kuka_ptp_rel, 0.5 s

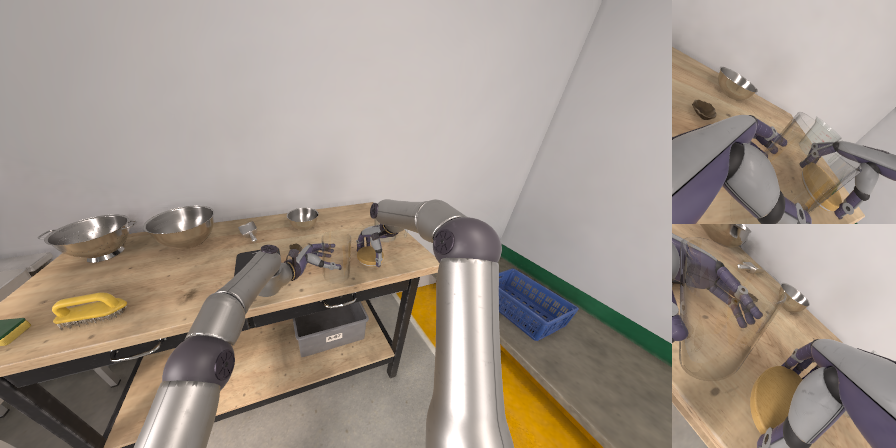R joints 19 26 80 -7 34 -21, 568 -494 61, 0 0 -100, 100 0 0, 90, tips 17 0 137, 27 105 138, 6 107 138, -16 101 134. L joints -34 76 36 65 31 -8, 598 -358 85, -30 -91 -27, -95 31 0, 93, tips 17 1 137, 28 -109 139, 6 -108 138, -17 -105 134. Camera 48 -46 571, 75 -44 -49, -50 -86 0

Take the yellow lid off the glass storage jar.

R: PTP_REL {A1 1.46, A2 2.06, A3 3.50, A4 0.79, A5 -5.68, A6 -1.46}
R: GRIP(75.3)
L: PTP_REL {A1 -0.01, A2 0.05, A3 -0.08, A4 -0.07, A5 0.01, A6 0.08}
L: GRIP(78.1)
L: SET_ring({ring_x 0.0, ring_y -0.1, ring_z 0.1})
